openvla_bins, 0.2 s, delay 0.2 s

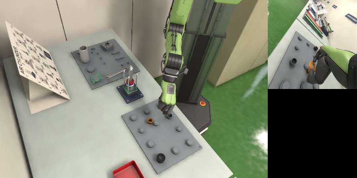R 126 89 973, -35 63 69, 13 76 -63, 15, tips 17 25 107, 17 67 108, 6 44 67, -10 42 60. Base. Camera 881, 3 -64 -77

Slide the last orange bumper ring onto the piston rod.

128 119 117 128 128 128 33 128 128 128 128 128 128 128 128 128 128 128 128 128 128 128
